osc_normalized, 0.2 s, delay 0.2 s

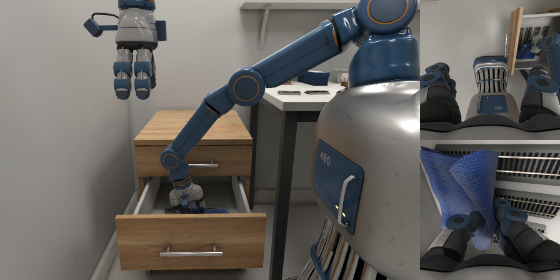R 473 -302 58, -25 0 -97, 97 0 -25, 2, tips 0 -14 117, 18 9 120, -13 12 121. L 543 -6 520, 0 0 -100, 0 -100 0, 115, tips 0 72 116, 15 -71 117, -15 -71 117. Camera 436 484 563, -3 -96 -29, -100 3 0

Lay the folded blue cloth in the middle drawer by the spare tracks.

[0.013, 0.000, 0.010, 0.000, 0.000, 0.000, 1.00, 0.000, -0.072, 0.033, 0.001, 0.078, 0.027, -0.001, 0.079, 0.025, 0.000, 0.000, 0.000, 0.000, 0.000, 0.000, -1.00, 0.000, 0.000, 0.000, 0.000, 0.000, 0.000, 0.000, 0.000, 0.000]
